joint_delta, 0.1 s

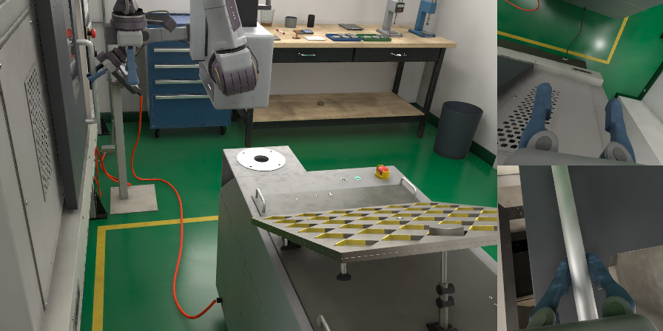R joints 148 104 27 103 33 1 -106, 436 -439 1166, 79 18 -58, -24 97 -2, 15. L joints 168 -8 -55 96 -65 -74 9, 297 365 1434, 0 0 -100, 0 100 0, 72. Torso joints 705. Base. Camera 307 1334 1738, -24 -85 -47, -97 24 6

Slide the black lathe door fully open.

R527431381637403617607485 L500505501493501497501500 B500500500
